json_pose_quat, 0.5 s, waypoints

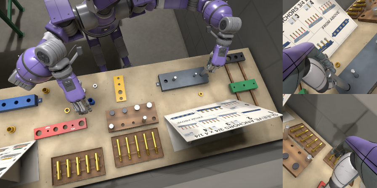R 480 -227 249, 0 0 -100, 100 0 0, 96, tips 15 -12 123, 21 106 124, 4 106 125, -13 107 122. L 530 405 130, 2 -1 -100, -87 50 -2, 11, tips 15 -33 124, 24 -59 125, 6 -60 125, -10 -43 55. Base. Camera 748 -120 920, -27 16 -95, 41 91 4
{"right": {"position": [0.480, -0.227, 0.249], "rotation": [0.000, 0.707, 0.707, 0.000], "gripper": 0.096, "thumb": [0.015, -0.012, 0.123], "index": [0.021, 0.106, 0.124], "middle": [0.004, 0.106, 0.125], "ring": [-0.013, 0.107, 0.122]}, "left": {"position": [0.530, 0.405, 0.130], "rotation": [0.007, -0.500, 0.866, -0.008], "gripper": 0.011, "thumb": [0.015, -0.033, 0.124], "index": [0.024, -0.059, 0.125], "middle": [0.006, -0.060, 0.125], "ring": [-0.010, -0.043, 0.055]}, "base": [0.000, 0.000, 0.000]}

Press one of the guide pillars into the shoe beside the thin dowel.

{"left": {"position": [0.528, 0.404, 0.121], "gripper": 0.000, "thumb": [0.017, -0.053, 0.116], "index": [0.022, -0.048, 0.122], "middle": [0.006, -0.050, 0.120]}}
